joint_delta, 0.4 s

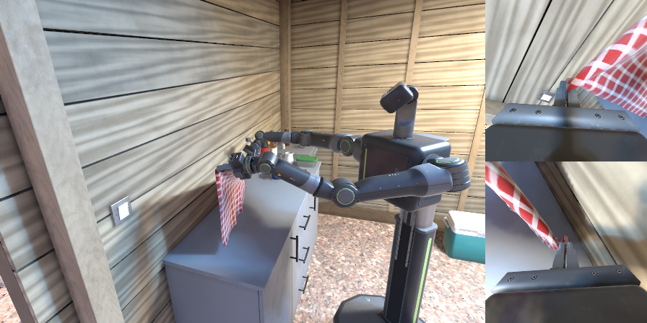R joints 6 84 50 113 -63 -71, 466 -767 224, 64 8 -77, 35 -92 20, 3. L joints 82 -15 41 27 -40 -76, 774 -229 438, 69 -70 -21, -49 -22 -85, 2. Torso joints 771. Camera 1047 769 830, -33 -88 -34, -93 37 -6

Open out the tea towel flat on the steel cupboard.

R498500501501502500503 L500500501501500500498
